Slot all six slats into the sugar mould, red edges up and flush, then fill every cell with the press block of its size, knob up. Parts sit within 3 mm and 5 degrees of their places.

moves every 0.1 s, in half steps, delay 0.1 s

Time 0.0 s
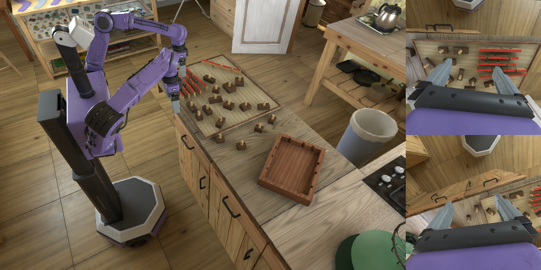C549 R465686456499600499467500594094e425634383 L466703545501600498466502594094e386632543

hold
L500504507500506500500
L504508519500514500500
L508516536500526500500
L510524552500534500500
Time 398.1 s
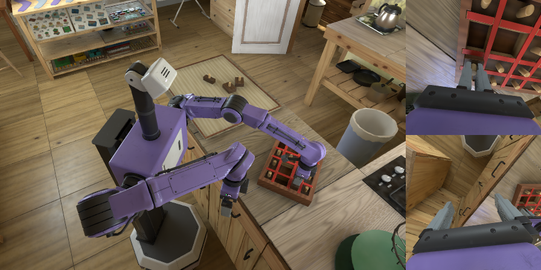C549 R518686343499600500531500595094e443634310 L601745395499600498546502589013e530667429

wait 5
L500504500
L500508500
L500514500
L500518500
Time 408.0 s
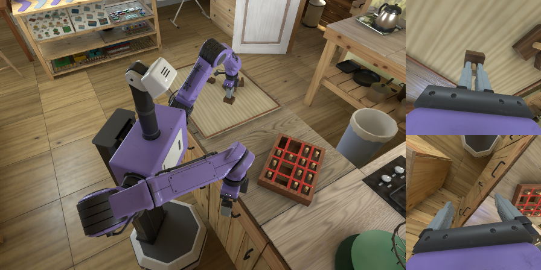C549 R518686343499600500531500595094e443634310 L537739538499600498548502588014e510635477

L538452404e490488407
L545476387e488494410
L547492376e487500413
L545498374e485504417
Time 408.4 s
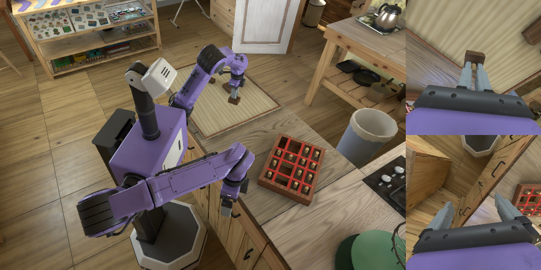C549 R518686343499600500531500595094e443634310 L543731522499600499548502588014e508632461

L545500374e483506421
L545502374497500500500e477504433
L548504375
L550504374
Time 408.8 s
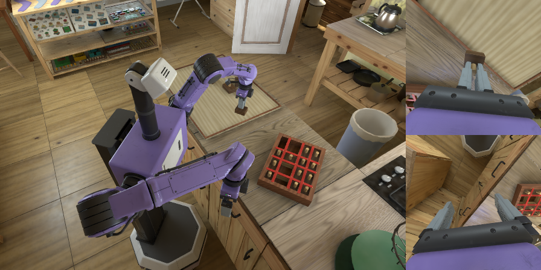C549 R518686343499600500531500595094e443634310 L550731501499600499548502588014e505633447

L550504374
L549504372e480504465
L550502371e477496489
L551498368e483488510
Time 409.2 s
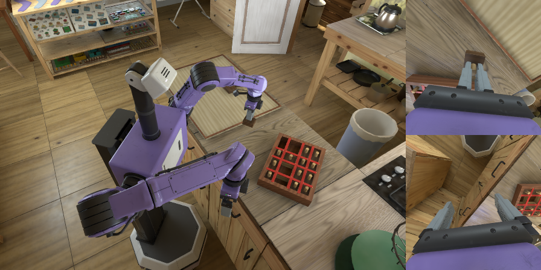C549 R518686343499600500531500595094e443634310 L559732480498600499548502588014e501635437

L550496371e490488520
L549498372e500490524
L549500372497498500500e513498518
L549500372e523506511
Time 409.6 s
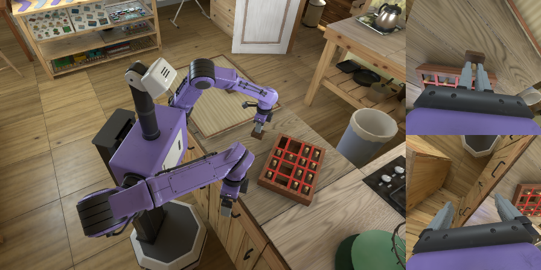C549 R518686343499600500531500595094e443634310 L567731458498600499548502588014e499633439

L550500374e531512505
L550502374e537518501
L549502372e545524497
L549502372e550528494
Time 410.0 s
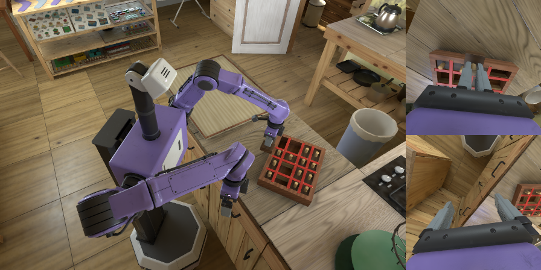C549 R518686343499600500531500595094e442634310 L575731436498600498547502588014e503635440

L549500372e551536488
L548500375e554542486
L545512380e555552478
L540526391e554556472
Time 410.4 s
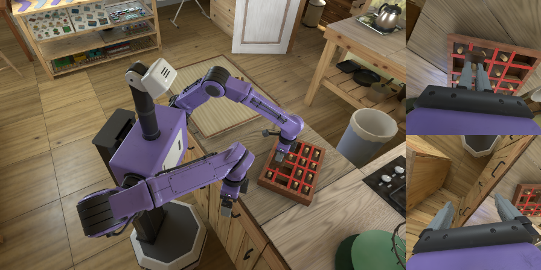C549 R518686343499600500531500595094e442634310 L583732415498600498547502588014e512641437

L526542423e544548479
L511550457e533534494
L502538486e521516505
hold
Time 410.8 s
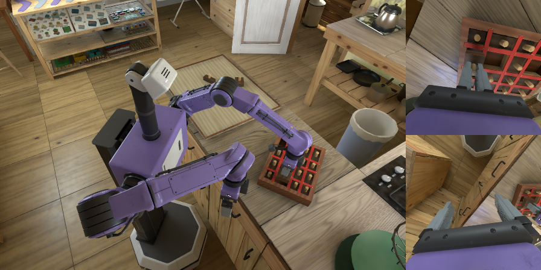C549 R518686343499600500531500595094e442634310 L588739402498600498547503588014e520649434

hold
hold
hold
hold
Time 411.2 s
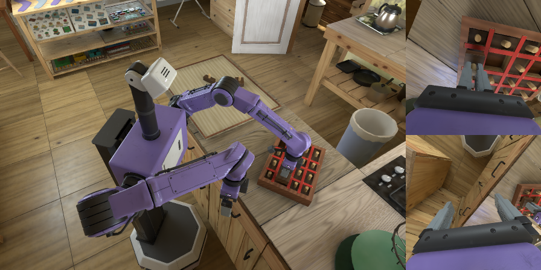C549 R518686343499600500531500595094e443634310 L588740402499600497547503588014e521650435

L500500500
hold
hold
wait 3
L500502500
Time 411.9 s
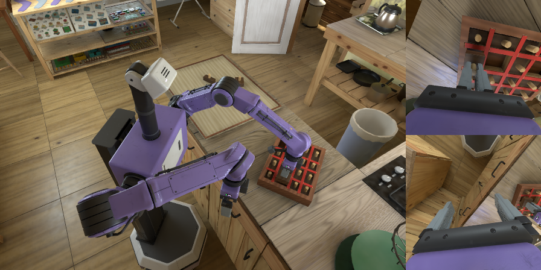C549 R518686343499600500531500595094e443634310 L588740402499600497547503588014e521650435

L501506502
L500508503
L500510503500498500500
L498512501
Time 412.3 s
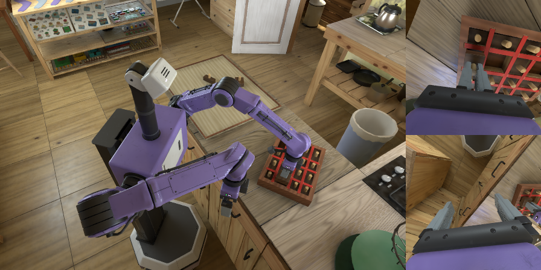C549 R518686343499600500531500595094e443634310 L588741402499600497547503588014e521650434

L498514501
L500514500
L500512500
L500510500
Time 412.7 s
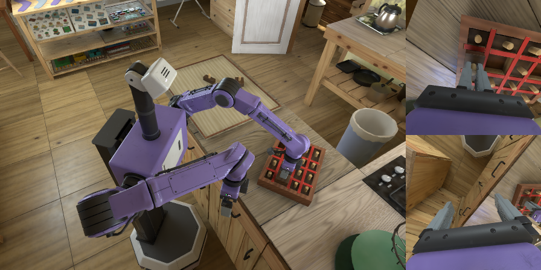C549 R518686343499600500531500595094e443634310 L588743402499600497546503589014e522651434

hold
L498504501
hold
hold
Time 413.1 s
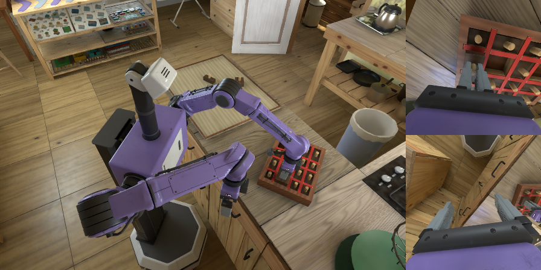C549 R518686343499600500531500595094e443634310 L587745402499600497546503588014e522651434

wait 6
L500504500
L500508500
L500514500
L500516500
